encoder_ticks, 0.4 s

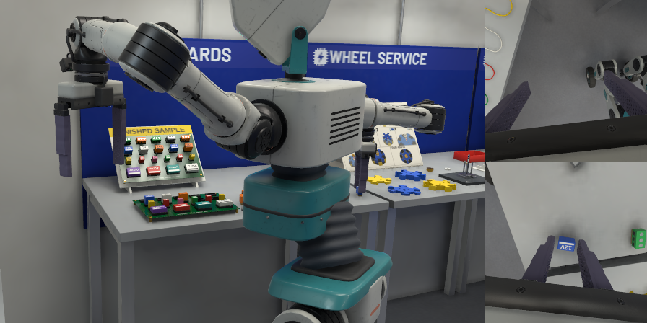R joints 99 128 -103 99 83 -86 -67, 126 -657 32, -1 0 -100, 62 -78 -1, 40. L joints 13 118 6 118 123 -94 28, 309 391 270, 0 0 -100, 0 -100 0, 128. Torso joints 305. Base. Camera -524 1145 529, 52 -82 -22, -84 -54 3
3175,3508,879,3171,2997,1073,1281,40,2199,3388,2119,3391,3453,979,2362,128,305,0,0,2048

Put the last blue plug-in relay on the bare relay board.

3176,3508,864,3172,2993,1087,1284,0,2199,3388,2119,3391,3453,979,2362,128,305,0,0,2048
